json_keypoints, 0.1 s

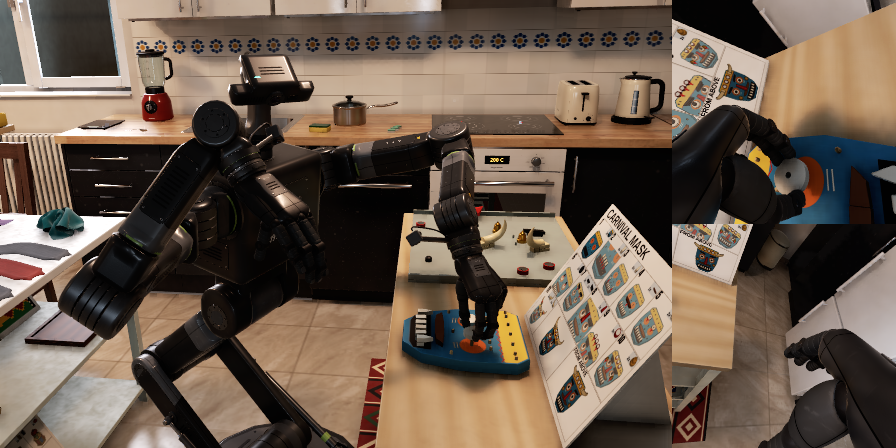R 380 -349 291, 0 0 -100, 100 0 0, 96, tips 15 -12 123, 21 106 124, 4 106 125, -13 107 122, -28 104 102. L 546 -14 64, 0 0 -100, -83 56 0, 31, tips 15 -23 124, 23 -68 125, 7 -69 125, -10 -43 56, -22 -42 51. Base. Camera 915 -985 651, -54 77 -34, 82 57 -3
{"right": {"points": [379.3, -349.1, 411.2, 321.8, -348.9, 290.9, 437.8, -349.1, 291.4], "thumb": [15.0, -12.0, 123.1], "index": [21.1, 105.6, 124.2], "middle": [4.0, 106.2, 125.3], "ring": [-12.5, 106.7, 121.6], "little": [-28.2, 104.4, 102.2]}, "left": {"points": [546.1, -14.4, 184.0, 524.8, -0.1, 64.1, 566.7, -28.7, 63.9], "thumb": [14.6, -23.1, 124.2], "index": [23.3, -68.3, 125.4], "middle": [6.6, -69.4, 125.2], "ring": [-9.9, -43.0, 56.3], "little": [-22.1, -41.6, 51.3]}, "base": [0.0, 0.0, 0.000]}

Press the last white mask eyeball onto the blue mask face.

{"right": {"points": [379.1, -349.1, 411.2, 321.5, -348.9, 291.0, 437.5, -349.2, 291.5]}, "left": {"points": [544.8, -15.5, 178.9, 529.7, -5.3, 58.9, 559.2, -25.5, 58.8], "thumb": [14.4, -31.1, 123.1], "index": [22.7, -64.8, 124.7], "middle": [6.6, -64.6, 123.5], "ring": [-10.0, -42.7, 56.7], "little": [-21.0, -41.5, 51.5]}, "base": [0.0, -0.1, 0.000]}
